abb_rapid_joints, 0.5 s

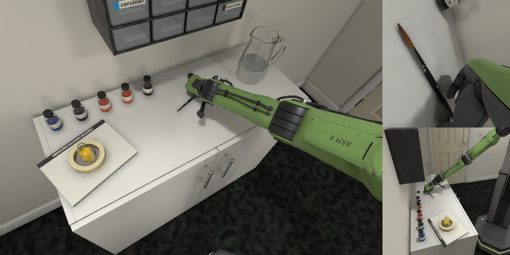R joints 11 44 38 -27 15, 378 -708 4, -26 -51 -82, 89 -45 0, 11, tips 17 28 107, 17 66 108, 6 43 74, -10 40 66. Torso joints 805. Camera 348 -67 708, 3 -55 -83, -97 -22 11
MoveAbsJ [11.3,43.8,38.1,-27.0,14.7], vmax, fine, tool0;
g_MoveTo 11.1;
Set_thumb [17.2,28.3,106.6];
Set_index [17.3,65.6,108.0];
Set_middle [6.2,43.3,74.4];
Set_ring [-9.8,40.2,65.9];
Set_torso [805.2];

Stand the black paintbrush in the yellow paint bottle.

MoveAbsJ [11.8,43.7,37.2,-26.3,14.6], vmax, fine, tool0;
g_MoveTo 4.4;
Set_thumb [17.2,33.3,106.6];
Set_index [17.3,60.6,108.0];
Set_middle [6.3,43.4,74.2];
Set_ring [-9.8,40.2,65.2];
